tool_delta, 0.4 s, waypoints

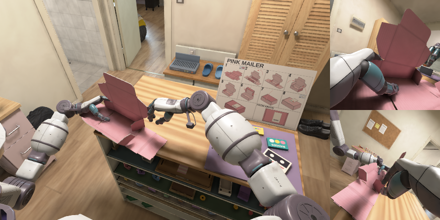R -60 632 614, -41 90 18, -82 -44 35, 10, tips 22 43 153, 30 74 155, 6 73 154. L -316 737 780, 84 44 -32, -51 44 -74, 79, tips 42 -11 153, 30 -111 155, 6 -110 154. Base. Camera 1649, -2 68 73, 100 3 0

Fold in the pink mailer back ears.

R500496500502501500501t500500500i500500500m500499500 L490503506501498502505t479505500i500501500 B500500500
